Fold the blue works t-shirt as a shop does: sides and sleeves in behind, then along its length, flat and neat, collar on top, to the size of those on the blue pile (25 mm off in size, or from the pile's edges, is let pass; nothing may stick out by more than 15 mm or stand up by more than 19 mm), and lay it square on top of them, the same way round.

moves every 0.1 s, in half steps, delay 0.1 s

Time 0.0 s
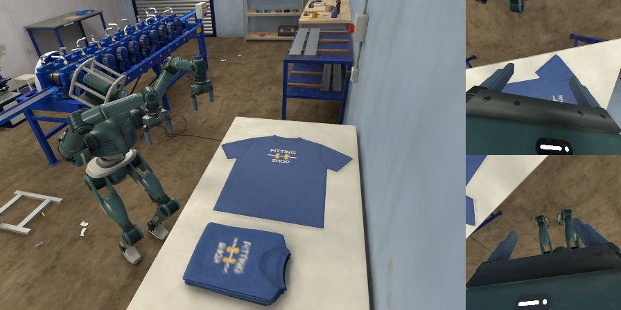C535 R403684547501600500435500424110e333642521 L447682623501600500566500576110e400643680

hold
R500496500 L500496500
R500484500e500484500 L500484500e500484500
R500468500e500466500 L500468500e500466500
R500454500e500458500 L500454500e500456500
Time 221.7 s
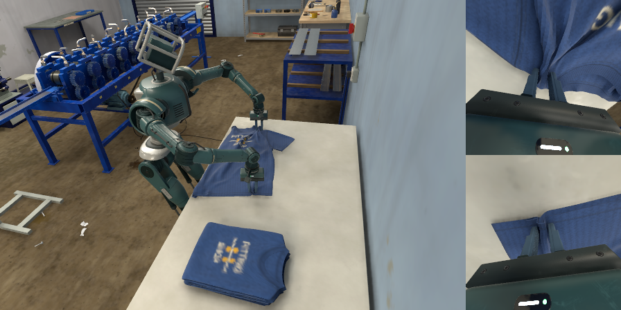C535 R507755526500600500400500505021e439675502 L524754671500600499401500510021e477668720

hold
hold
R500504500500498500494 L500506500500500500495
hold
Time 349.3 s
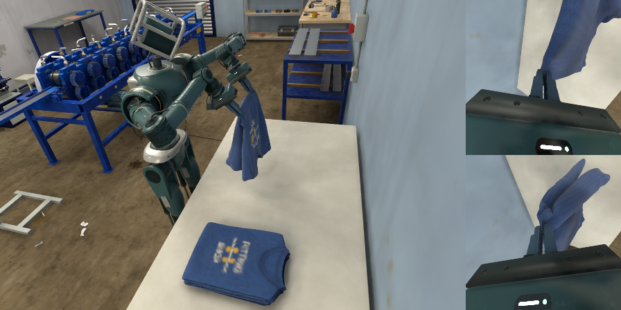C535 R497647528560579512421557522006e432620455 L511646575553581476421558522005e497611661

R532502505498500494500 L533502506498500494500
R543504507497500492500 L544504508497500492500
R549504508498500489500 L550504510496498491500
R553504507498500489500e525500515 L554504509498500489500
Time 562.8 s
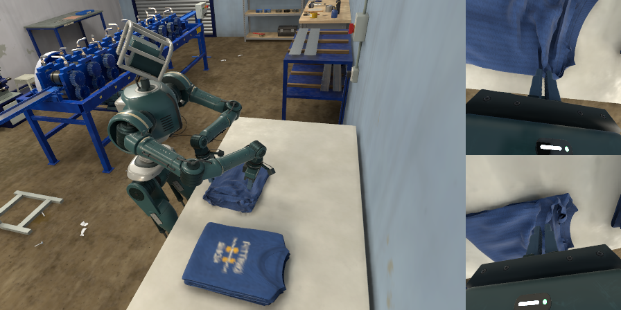C535 R503734510483598504466499406007e450672466 L458734527517598493465499406007e486677595

R500500500488572503500
R500500500483588504500
R500502500483590504500
R500502500485590506500
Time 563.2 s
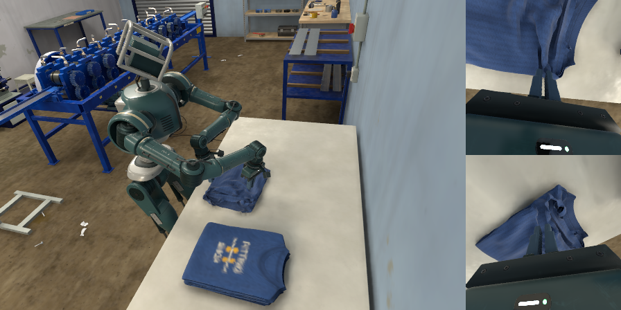C535 R503734510483599504428491431007e450672465 L458734527517598493465499406007e486677595

R500500500485590506500
R501500502485590503500
R501500502485590503500
R500500500483590504500
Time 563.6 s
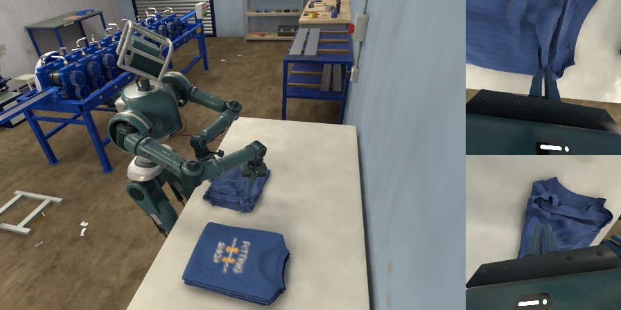C535 R503734510483598505402484493007e449673466 L458734527517598493465499406007e486677595

R500500500483590504500
R500500500485590506500
R499500498485590506500
R500500500483590504500
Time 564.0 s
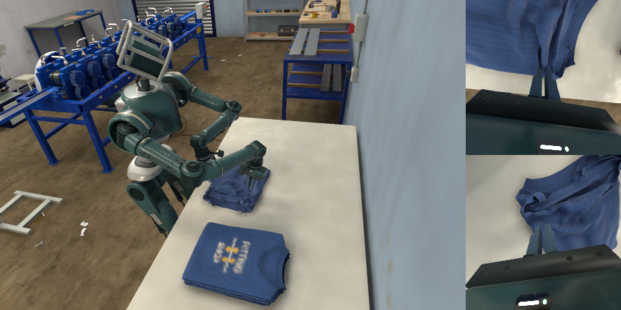C535 R503734510483598505421484559007e449674466 L458734527517598493465499406007e486677595

R500500500483590504500
R500500500485590503500e497512502
R500500500485590503500
R500500500485590506500
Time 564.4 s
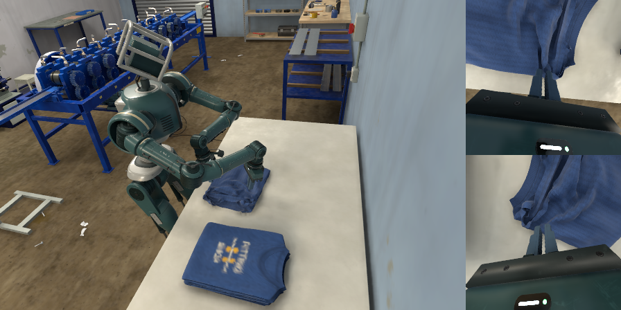C535 R503734510483599505477491597007e449676466 L458734527517598493465499406007e486677595

R500502500485584506500 L501502502499500503500
R500508500487552499500 L502506506501500504500
R501514497491518494500 L502514511501500509500
R499522496493502490500 L504520517501500512500
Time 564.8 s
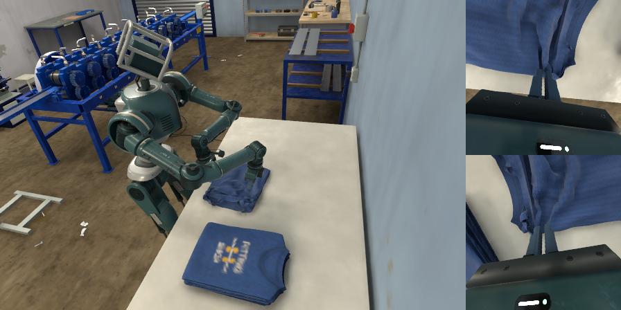C535 R503734510484599504533502595007e448677467 L458734527515599493465498406007e486678596

R501526497492498488500 L506522520499502513500
R501526497490500490500 L505524521500502514500
R499526496490500490500 L504522519500500514500
R499522496492498491500 L504520517501500512500
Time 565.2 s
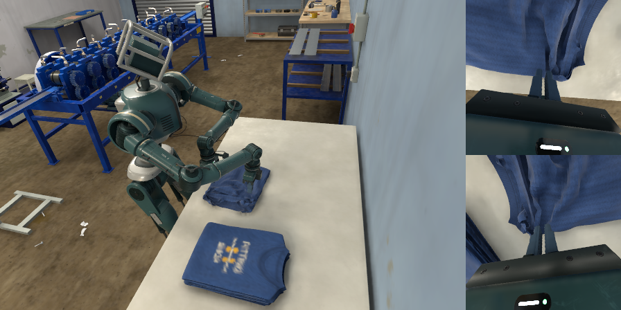C535 R503740509492600498534505594007e447679466 L459739531505600493465495407007e487680603

R501520497494498492500 L503518515500500510500
R502520499497500495500 L501520509
R499524498 L501522502501500502500
R500528500 L500528500
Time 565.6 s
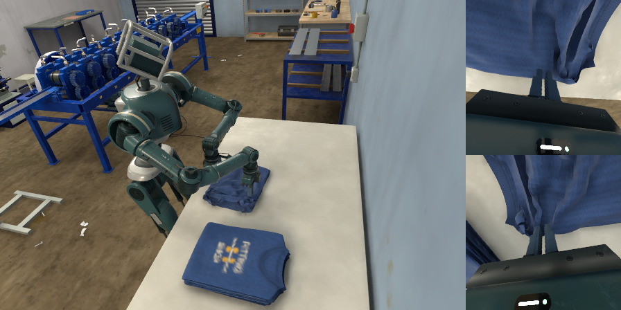C535 R503744508498600493534508594007e446681465 L459743534498600493465492407007e486683608

R500530500 L499530498
R500526500 L500528500
R499522498500500500509 L499522498500500500511
R497514495 L498514494498500501500
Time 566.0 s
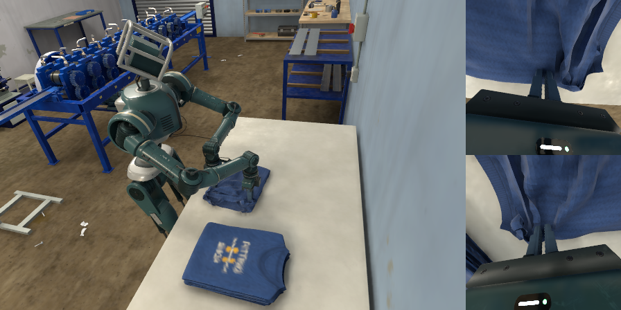C535 R503750508497600493534508594007e445683467 L459749534498600494465493407007e485685608

R497504492498500501513 L497504492498500501520
R497500492 L496500491
R497500492497500499510 L496500491500500500512
R498500489 L496500491
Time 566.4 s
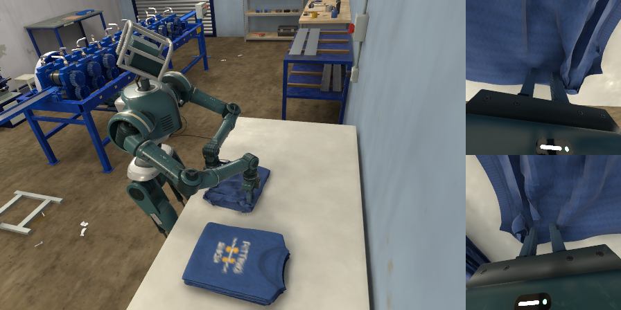C535 R502752507497600492534508594024e445684467 L459751532497600493465492407027e484686607

R498500489500500500509 L496500491500500500512
R496500491 L497500488
R496500491500500500509 L497500488500500500512
R496500491 L495500489
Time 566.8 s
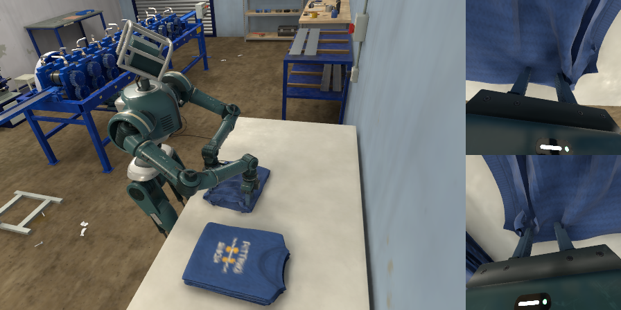C535 R502752505497600491534509594042e444684465 L458751530497600493465492407048e484687604

R496500491503500501509 L496500491502500499512
R496500491 L497500488
R497500492502500499509 L497500488502500499512
R499500491502500499500 L495500489502500499500
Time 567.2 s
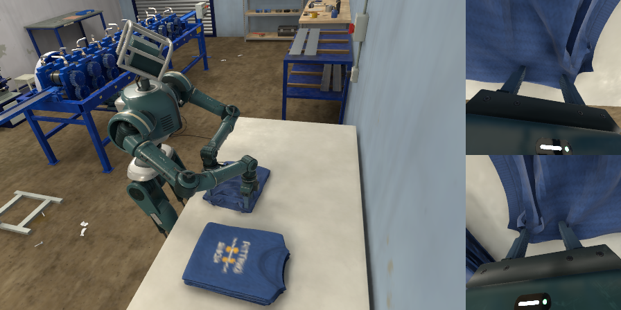C535 R501752503497600493534508594059e443683463 L457751528498600494465493407068e483687601

R498500489502500499508 L496502491502500499511
R496500491502500499500 L498502489
R497500492502500499509 L496500491502500499511
R497500492 L495500489
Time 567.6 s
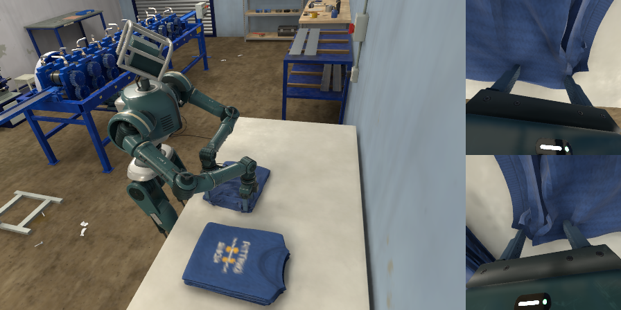C535 R500752501498600494534506594075e441683461 L456751525498600495465495406088e482687598

R496500491502500499509 L498500489500500500511
R498502489 L495500489
R497502492 L495500489500500500500
R498500494
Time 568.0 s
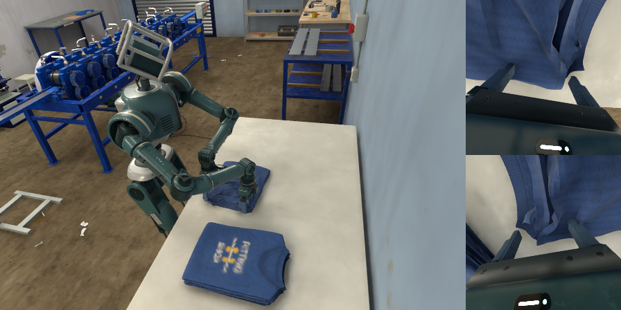C535 R500752499499600495534505594093e440683459 L455751523499600496465495406108e482687595

hold
hold
hold
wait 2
L500492500502500499500
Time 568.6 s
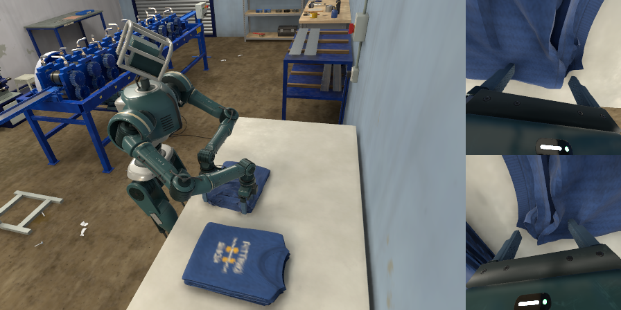C535 R499752498499600495534505594093e439683458 L455751522499600496465496406108e481687594

L500484500504500499500
L500480500504500499500
L501480497503500498491
L498488494506500498500
